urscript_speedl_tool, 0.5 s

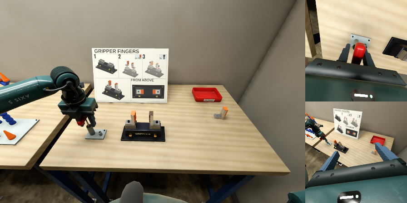R 304 84 191, -46 45 76, 82 -10 56, 110. L -265 389 338, -2 100 3, 100 2 -2, 36. Base. Head -8 39. Camera 466, 0 63 78, 100 0 0

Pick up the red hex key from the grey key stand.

speedl(in_tool([0.000, 0.000, 0.000, 0.00, 0.00, 0.00]), a=5) # right
rq_move(0) # right
speedl(in_tool([0.000, 0.000, 0.000, 0.00, 0.00, 0.00]), a=5) # left
rq_move(254) # left
set_base([0.000, 0.000, 0.000])
set_head([0.00, 0.00])
